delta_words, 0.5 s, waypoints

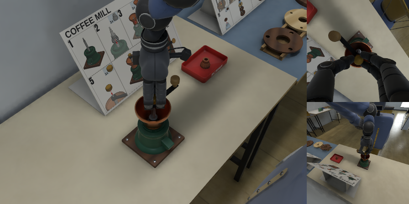R 2 664 572, 0 100 0, 3 0 -100, 14, tips 0 -20 176, 15 15 177, -15 18 178. Camera 873, 0 77 64, 100 0 0

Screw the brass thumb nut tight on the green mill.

R up 1 near 2 cw 3 close 14t500523489i500489496m500481492
